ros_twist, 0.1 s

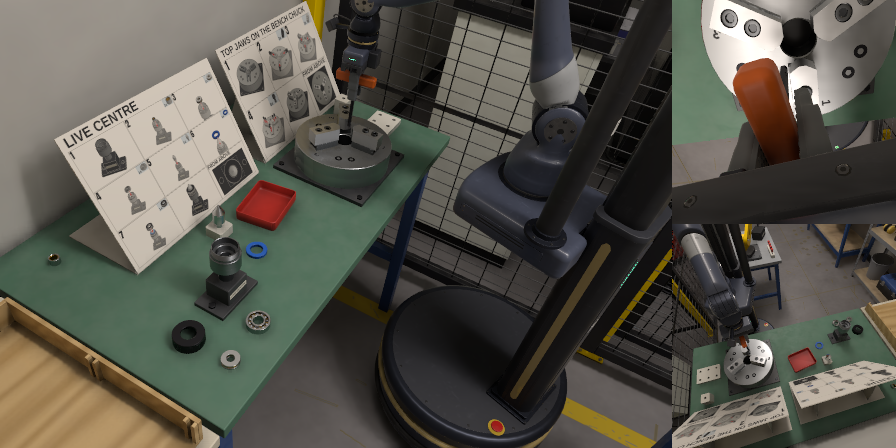R 459 229 227, 0 0 -100, 42 -91 0, 20. Base. Camera -291 1123 863, 47 -57 -67, -70 -71 11

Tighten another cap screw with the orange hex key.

twist: {linear: {x: -0.044, y: -0.053, z: 0.004}, angular: {x: 0.02, y: 0.00, z: 2.24}}
gripper: {position: 0.000}
cmd_vel: {linear: {x: 0.000, y: 0.000}, angular: {z: 0.00}}
